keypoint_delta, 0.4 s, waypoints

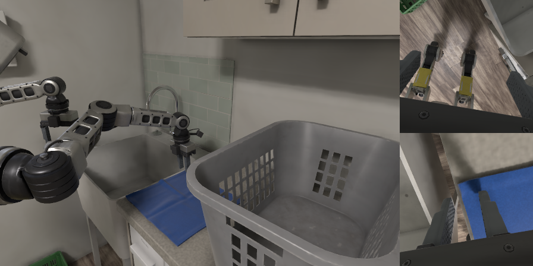R -60 499 904, 7 100 2, 68 -3 -73, 32. L -493 356 817, 0 100 0, 100 0 -2, 110. Camera 1436, 0 36 93, 100 -1 0

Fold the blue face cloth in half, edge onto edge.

R503514497515499484486500515 L500500500
